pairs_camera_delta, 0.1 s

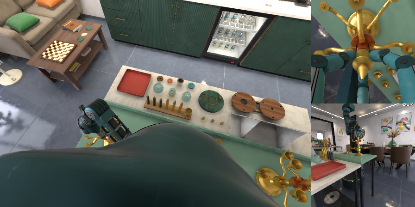R -283 138 693, 0 46 89, 99 -13 7, 26, tips 0 -22 152, 18 10 152, -19 11 151. Base. Camera 1719, 0 -46 -89

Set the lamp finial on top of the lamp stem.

position x=+1 y=+1 z=+0 rotation rx=+0.0 ry=+4.4 rz=+8.4 grip=-15 thumb thumb_x=+0 thumb_y=+16 thumb_z=-8 index index_x=-20 index_y=-9 index_z=-10 middle middle_x=+20 middle_y=-5 middle_z=-9 | base forward=+0 left=+0 turn_left=+0.0
